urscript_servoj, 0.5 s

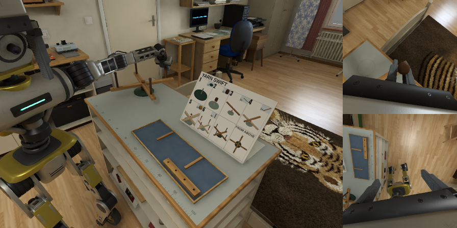R joints 152 15 -115 61 -36 115 -136, 386 -115 530, 0 0 -100, 0 -100 0, 110. L joints 118 109 -102 40 -128 62 -145, 48 908 148, -10 59 -80, 99 16 -1, 14. Torso joints 415. Base. Camera 742 -223 661, -41 71 -57, 87 50 0
servoj([2.6472, 0.2695, -2.0074, 1.0609, -0.6242, 2.0090, -2.3686]) # right
rq_move(0) # right
servoj([2.0668, 1.9058, -1.7731, 0.6934, -2.2303, 1.0736, -2.5380]) # left
rq_move(223) # left
set_torso([0.415])
set_base([0.000, 0.000, 0.0000])

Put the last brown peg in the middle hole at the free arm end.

servoj([2.0645, 1.9221, -1.7891, 0.7303, -2.2317, 1.0753, -2.5097]) # left
rq_move(255) # left
set_base([0.000, 0.000, 0.0001])
